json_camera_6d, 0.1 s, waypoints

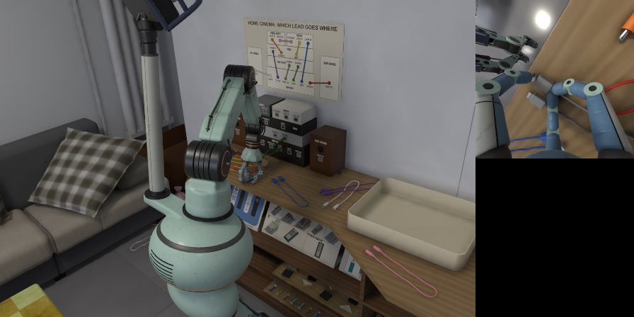R 54 94 1833, -8 96 28, 62 -17 76, 25, tips 0 -47 141, 7 0 135, -8 0 135. Base. Camera 923, -7 -89 -45
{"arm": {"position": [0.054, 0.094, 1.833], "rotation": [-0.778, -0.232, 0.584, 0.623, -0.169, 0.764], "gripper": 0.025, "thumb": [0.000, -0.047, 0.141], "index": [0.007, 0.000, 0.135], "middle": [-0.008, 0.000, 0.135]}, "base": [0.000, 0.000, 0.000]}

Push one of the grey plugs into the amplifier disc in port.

{"arm": {"position": [0.054, 0.094, 1.833], "rotation": [-0.778, -0.232, 0.584, 0.623, -0.169, 0.764], "gripper": 0.012, "thumb": [0.000, -0.049, 0.142], "index": [-0.002, 0.000, 0.129], "middle": [0.003, -0.002, 0.128]}, "base": [0.000, 0.000, 0.000]}
